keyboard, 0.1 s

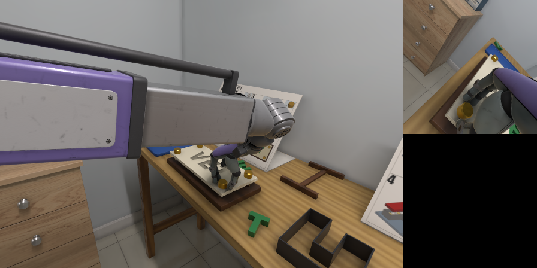R 66 321 482, 2 100 0, -68 1 73, 31, tips 15 24 122, 24 70 123, 6 71 123, -9 31 78, -19 32 70. Base. Camera 391, 1 36 93, 100 -2 0

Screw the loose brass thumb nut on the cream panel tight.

> q8
